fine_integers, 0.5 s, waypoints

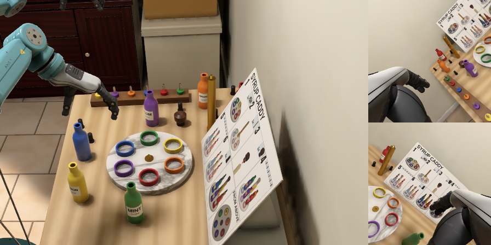R 511 -46 298, 0 0 -100, 100 0 0, 96, tips 15 -12 123, 21 106 124, 4 106 125. L 389 430 330, 0 0 -100, -100 0 0, 96, tips 15 12 123, 21 -106 124, 4 -106 125. Base. Camera 818 -954 1026, -7 77 -64, 100 6 -4
51068,-4644,29752,22218,22209,1,9600,1502,-1192,12311,2122,10562,12426,404,10615,12531,38926,42963,33042,22204,-22216,2,9600,1514,1195,12310,2121,-10564,12425,408,-10617,12530,0,0,0

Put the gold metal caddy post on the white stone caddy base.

51074,-4638,29785,22215,22206,0,9600,1501,-1190,12311,2123,10560,12426,403,10614,12531,38953,42971,33050,22204,-22218,13,9600,1514,1195,12311,2120,-10564,12425,408,-10617,12530,7475,1918,-680
